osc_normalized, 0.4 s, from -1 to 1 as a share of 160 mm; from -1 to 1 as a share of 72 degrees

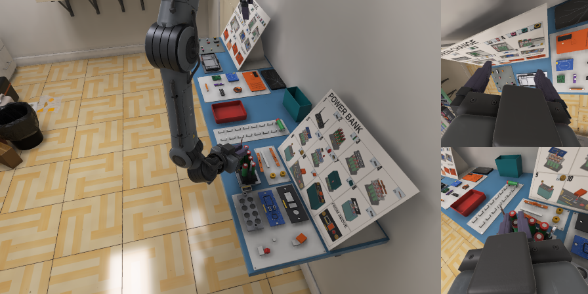R 115 -388 921, 73 58 -36, 62 -79 -1, 17. L 324 329 1114, 20 30 -93, -41 -84 -35, 94. Base. Camera -84 -1002 1622, 14 67 -73, 98 -20 0

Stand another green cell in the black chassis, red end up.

[-0.021, -0.013, -0.033, 0.020, -0.028, 0.000, 1.00, 0.000, 0.000, 0.000, 0.000, 0.000, 0.000, -1.00, 0.000, 0.000, 0.000]
